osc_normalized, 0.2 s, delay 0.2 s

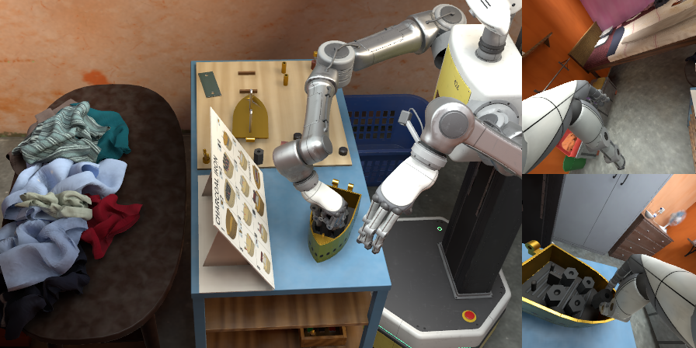R 487 282 92, -1 2 -100, -87 49 1, 12, tips 15 31 134, 18 69 136, 7 48 68, -11 47 60. L 460 603 466, 0 0 -100, -77 -64 0, 104, tips 9 10 133, 25 -112 135, 7 -113 135, -11 -113 131. Base. Camera 796 1433 1446, -8 -70 -71, -100 8 3

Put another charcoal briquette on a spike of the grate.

[0.001, 0.000, -0.029, 0.000, 0.000, 0.000, 1.00, 0.006, 0.003, 0.000, 0.000, 0.000, 0.000, 0.000, 0.000, 0.000, 0.000, 0.000, 0.000, 0.000, 0.000, 0.000, 0.000, 0.000, 0.000, -1.00, 0.000, 0.000, 0.000, 0.000, 0.000, 0.000, 0.000, 0.000, 0.000, 0.000, 0.000, 0.000, 0.000, 0.000, 0.000]
